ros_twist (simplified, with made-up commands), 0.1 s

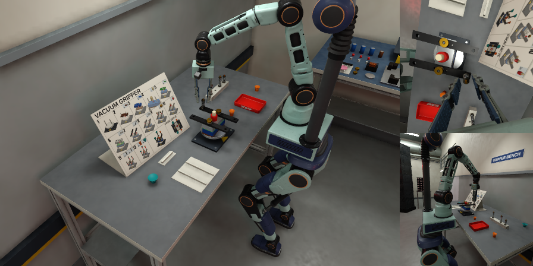R 429 182 1023, 0 0 -100, 87 50 0, 34. Base. Camera -215 1213 1857, 41 -64 -65, -84 -54 0

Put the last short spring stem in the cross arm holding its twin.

twist: {linear: {x: -0.002, y: 0.010, z: 0.112}, angular: {x: 0.00, y: 0.00, z: 0.00}}
gripper: {position: 0.034}
cmd_vel: {linear: {x: 0.000, y: 0.000}, angular: {z: 0.00}}
